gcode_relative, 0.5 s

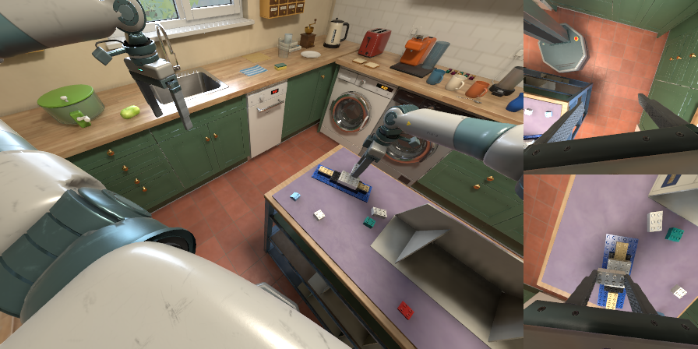R 749 -63 964, 0 8 -100, -100 4 0, 62. L 400 543 1204, 0 0 -100, 0 100 0, 128. Base. Camera 121 42 1528, 54 32 -78, 51 -86 0

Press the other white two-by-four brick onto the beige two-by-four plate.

T1 G91 G1 X-14.2 Y50.0 Z-30.1 A0.0 B0.0 C0.0 S52.4
T2 G91 G1 X0.0 Y0.4 Z-0.2
